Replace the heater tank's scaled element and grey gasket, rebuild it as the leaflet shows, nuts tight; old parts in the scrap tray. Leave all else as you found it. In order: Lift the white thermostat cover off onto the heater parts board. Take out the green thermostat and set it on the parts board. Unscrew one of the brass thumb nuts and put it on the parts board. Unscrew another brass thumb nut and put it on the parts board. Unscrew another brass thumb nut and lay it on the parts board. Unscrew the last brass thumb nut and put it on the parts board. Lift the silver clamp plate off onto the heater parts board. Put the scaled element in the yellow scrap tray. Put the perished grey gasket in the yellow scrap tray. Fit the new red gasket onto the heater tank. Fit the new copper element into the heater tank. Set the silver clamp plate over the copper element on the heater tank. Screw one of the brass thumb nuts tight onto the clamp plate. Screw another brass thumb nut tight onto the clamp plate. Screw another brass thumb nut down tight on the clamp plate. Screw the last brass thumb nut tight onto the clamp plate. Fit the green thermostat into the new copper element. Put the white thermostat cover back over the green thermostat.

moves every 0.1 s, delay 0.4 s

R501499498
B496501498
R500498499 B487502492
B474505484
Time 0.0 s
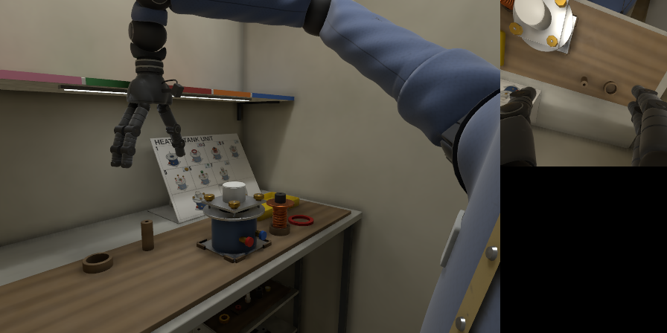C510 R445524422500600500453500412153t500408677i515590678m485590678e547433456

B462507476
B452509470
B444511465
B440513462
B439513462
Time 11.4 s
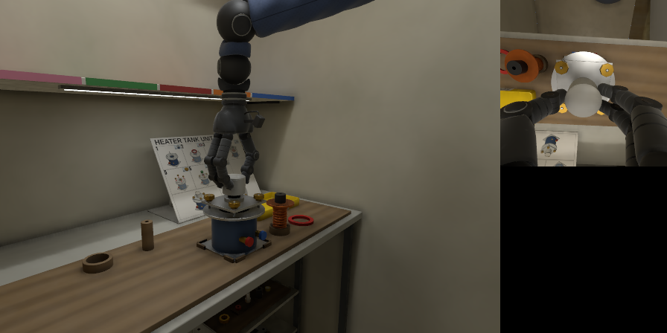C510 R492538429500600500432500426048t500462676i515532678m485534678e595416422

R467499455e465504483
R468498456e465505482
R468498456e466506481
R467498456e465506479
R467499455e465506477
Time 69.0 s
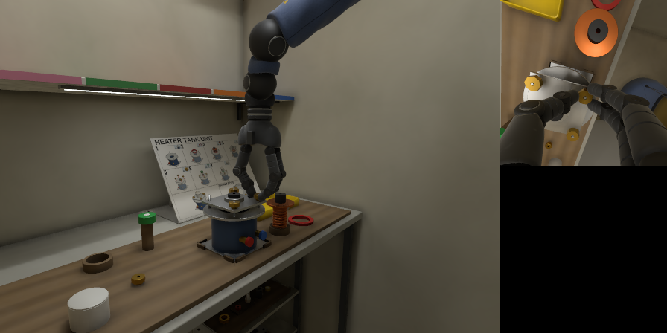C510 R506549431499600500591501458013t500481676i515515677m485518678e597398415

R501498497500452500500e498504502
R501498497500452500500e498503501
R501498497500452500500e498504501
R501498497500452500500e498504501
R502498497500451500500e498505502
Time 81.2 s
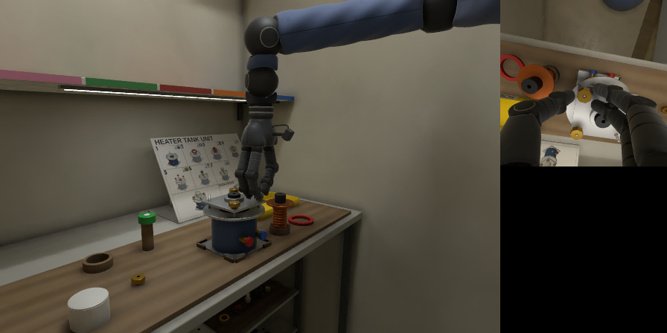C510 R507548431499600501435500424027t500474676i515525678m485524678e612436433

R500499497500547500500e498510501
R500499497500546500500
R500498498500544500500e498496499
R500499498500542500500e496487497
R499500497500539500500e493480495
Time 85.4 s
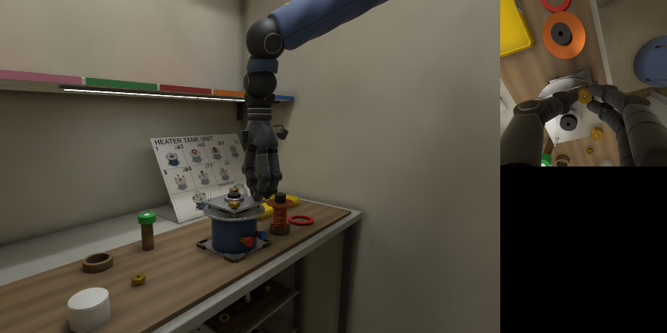C510 R507549431500600500556500417014t500480676i515516677m485516678e603410423

R501498497500448500500e487486488
R501498497500449500500
R501498497500451500500e494495495
R501498497500452500500e498503501
R502498498500453500500e499505502
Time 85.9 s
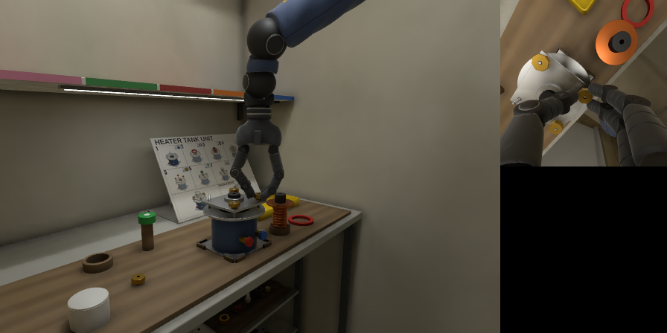C510 R506549431500600501600500498014t500481676i515517677m485516678e598401417

R502498498500453500500e499504502
R502498498500453500500e499504502
R502498498501452500500e499504502
R502498498501459500500e499505502
R501498498500477500500
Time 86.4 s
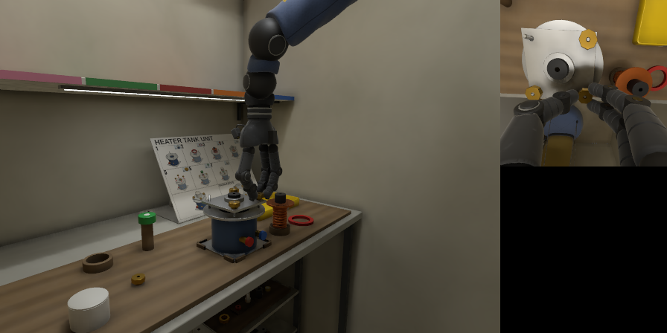C510 R506549430500600500562500578014t500481676i515517677m485516678e596397414

R501498499
hold
hold
Rt500507498i500496499m500494498e500508504
R501497499500502500500t500502500i500499500m500499500e503512508
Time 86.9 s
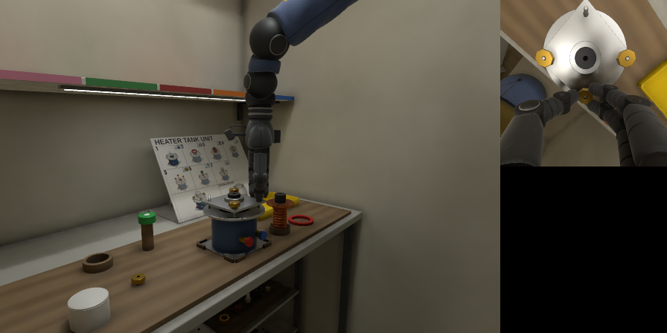C510 R507548430499600501501499600014t500481676i515517677m485517678e597397414

R501496499500510500500t500499500i500501500m500501500e509521515
R500496498500521500500t500498500i500502500m500502500e515533522
R500497498500534500500t500497499i500503499m500503499e517542525
R500498499500544500500t500496499i500503499m500503499
R499499499500549500500i500503500
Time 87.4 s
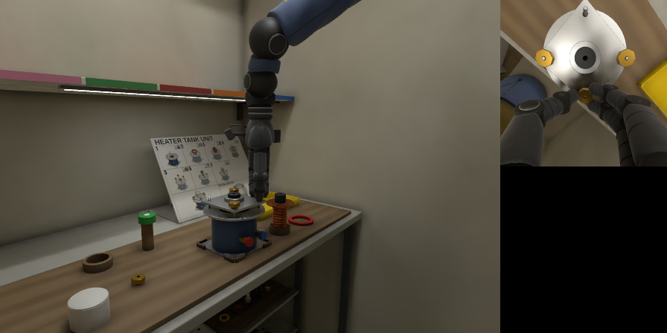C510 R507548430499600500503500600015t500480677i515518678m485518678e598398415

R498498498500549500500t500498500i500502500m500502500
R499499498500549500500m500502500
R499499499500550500500i500501501
R500499500500549499500i500501501m500502501e500516505
R500498500500550500500i500501501
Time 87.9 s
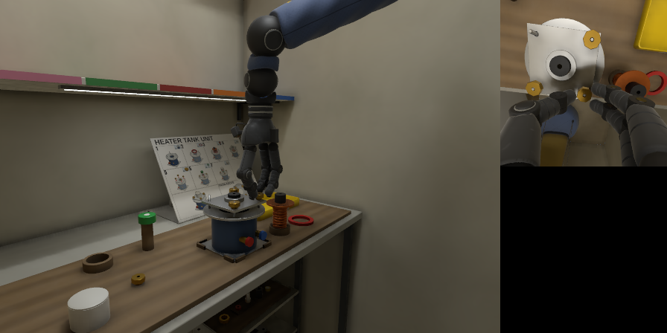C510 R507548430499600500569500572024t500476676i515522677m485522677e606414425

R500499499500549500500i500501500
R500499499500546500500e499509502
R500499499500543500500
R500498498500544500500e500508502
R501499499500546500500
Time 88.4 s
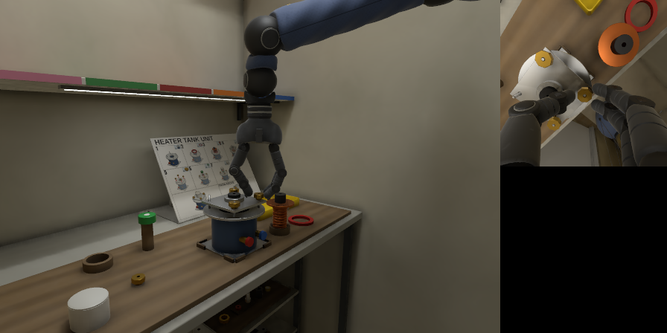C510 R507548430499600500599501486026t500475676i515523678m485524678e608422429

R500498499500548500500
R501499499500549500500e501515504
R501499499500550500500
R501498499500549500500
R501498499500549500500e501513503
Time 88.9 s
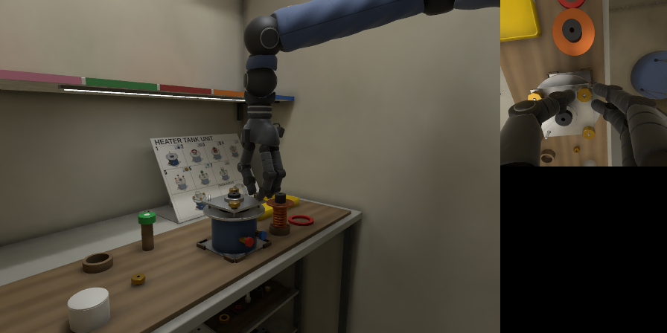C510 R507548431499600501555501416027t500475676i515524678m485524679e610427430

R501498498500548500500
R500498497499548500500
R501500498499548500500e499512502
R501500499500543500500e498496499
R501501498500537500500e494482495
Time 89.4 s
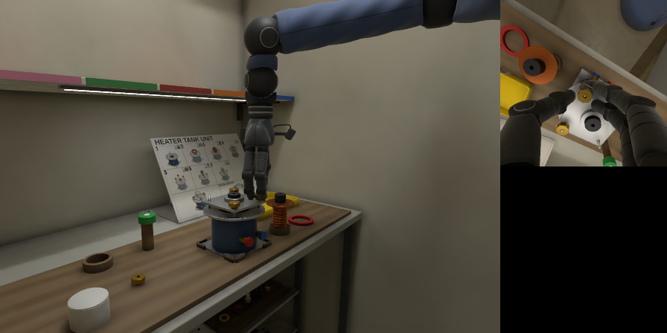C510 R507548431499600501465501406027t500475676i515524678m485524679e611434432

R500500498500523500500e496485496
R500499498500509500500
hold
hold
hold
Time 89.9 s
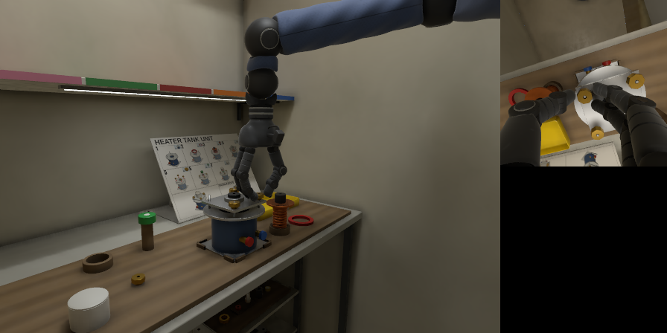C510 R507549431500600500409500458027t500475676i515524678m485524679e611433432

hold
Rt500503501i500495500m500494500
hold
Rt500504500i500495500m500494499
Rt500505500i500495500m500494500
Rt500500499i500495500m500499500
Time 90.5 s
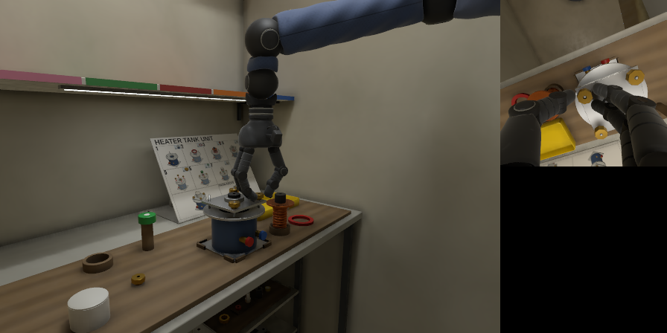C510 R507549431500600500408500462027t500475676i515524678m485524679e611431432

Rt500501500i500499500m500499500
Rt500507497i500496498m500495497
Rt500514495i500492496m500490495
Rt500519492i500487495m500486494
Rm500486495
R500497498501492500500t500517493
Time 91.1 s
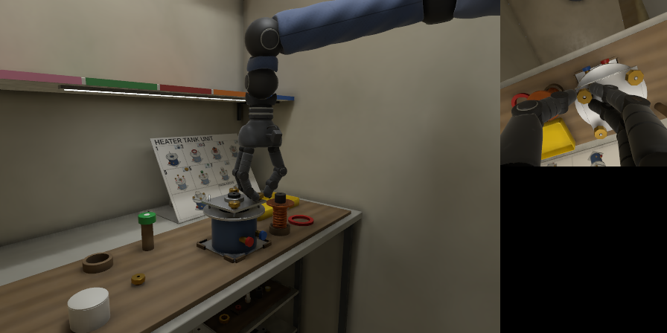C510 R507549431500600500408500462019t500477677i515518679m485519679e611431432

R500497499501474500500
R499497499501459500500i500489496e495489496
R499497499501453500500
R499497499500452500500
R499497498500452500500e495489496
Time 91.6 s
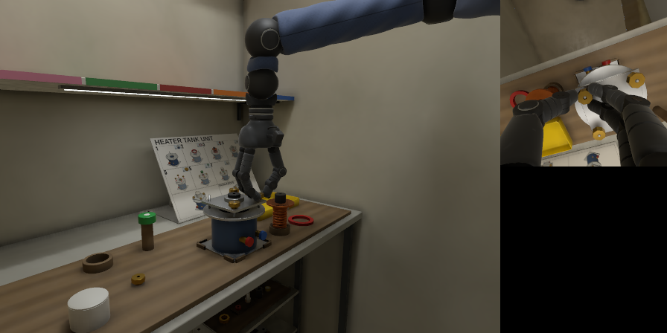C510 R507549431500600501412500453014t500480676i515516677m485517678e611431432

R499497498501450500500
R499497498501450500500
R499497498500451500500e494487494
R500497498500451500500
R500497497500450500500
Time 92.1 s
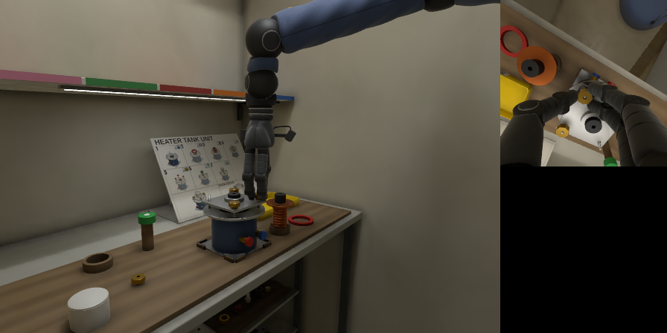C510 R507549431499600501482501402014t500480676i515516677m485517678e609425430

R500497497501450500500
R500497497501450500500e492487493
R500497497500450500500
R500497497500451500500e491485491
R501498497500450500500
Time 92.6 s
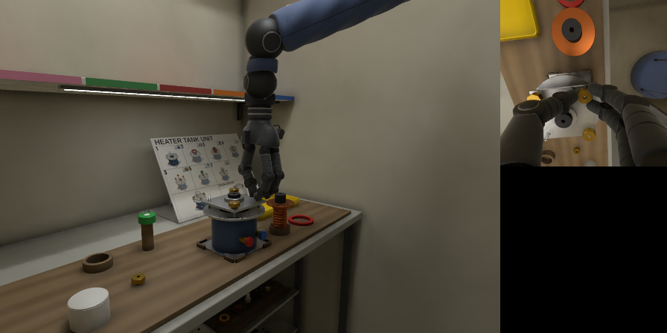C510 R507549431499600500569501427013t500480676i515516677m485516677e606417427

R501498498500450500500
R501498498500450500500e490486490
R501498497500450500500
R501498497500448500500
R501498498500449500500
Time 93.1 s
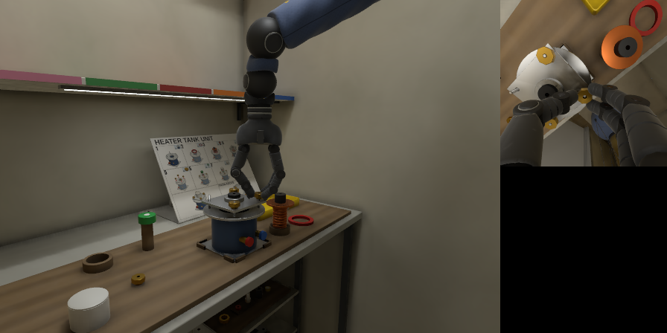C510 R507548430500600500599500513013t500480676i515516677m485516677e603408422

R502498498500451500500
R501498498500456500500e493495495
R501498498500474500500
hold
hold
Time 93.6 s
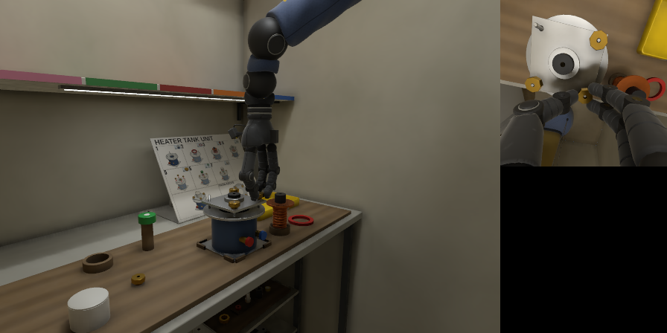C510 R507548430500600500547500589013t500481676i515516677m485516678e598399416

hold
R500497498e501508504
R500494498e505510507
R501487499e509509508
R499480497500502500500e510508509
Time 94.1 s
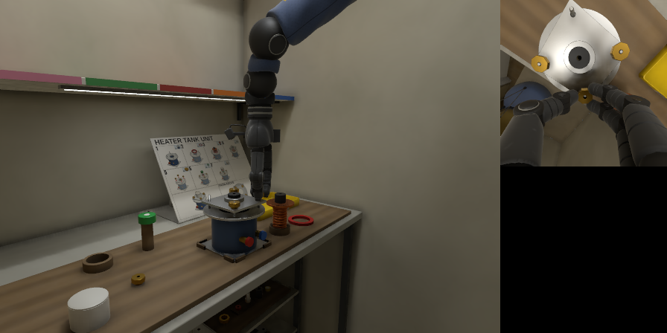C510 R507548430500600500516500599013t500481676i515516677m485516678e596396414

R491479487500509500500e506515510
R483481477500519500500e496517507
R477489471500531499500
R474495468500540499500
R474499466500544500500
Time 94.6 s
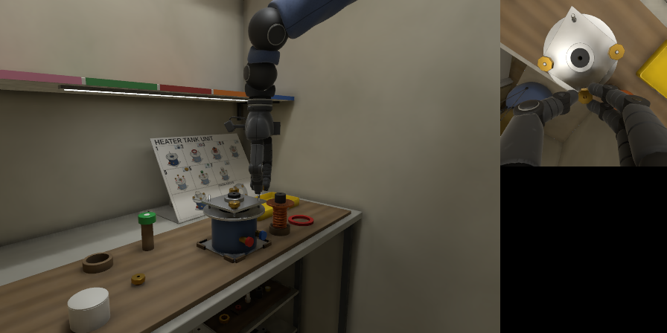C510 R507542429500600500519500598013t500481676i515516677m485516678e601399417

R475499467500544500500
R475498468500544500500e477517497
R475498467500544500500e475516495
R475499467500545500500e475518495
R474502468500545501500e475520495
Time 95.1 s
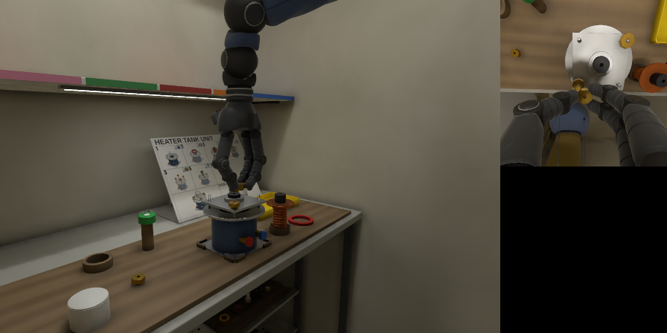C510 R494539414500600500576500565013t500481676i515516677m485516678e595407418

R477511471500544500500
R480519474500544500500
R485528480500545500500
R490534485500545501500e484538502
R493538489500545501500e488539503
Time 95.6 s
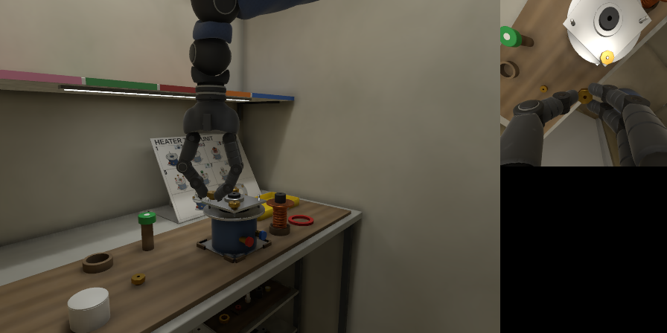C510 R480540397499600500599501487013t500481676i515516677m485516678e582415416

R495537492500544501500e490540503
R497538494500544500500e492542503
R498537496500542500500e495540503
R499536497500533500500e495534501
R499529498501519501500e496527500
